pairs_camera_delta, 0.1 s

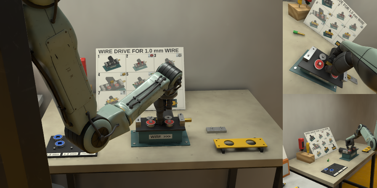R 73 96 1251, 1 91 42, 1 -42 91, 5, tips 20 39 149, 21 71 151, 8 54 76, -14 51 67. Base. Camera 699, -1 -91 -42

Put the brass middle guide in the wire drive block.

position x=+0 y=+0 z=+0 grip=+12 thumb thumb_x=-1 thumb_y=-8 thumb_z=+0 index index_x=-1 index_y=+9 index_z=-1 middle middle_x=+0 middle_y=+0 middle_z=+6 ring ring_x=+0 ring_y=-1 ring_z=+6
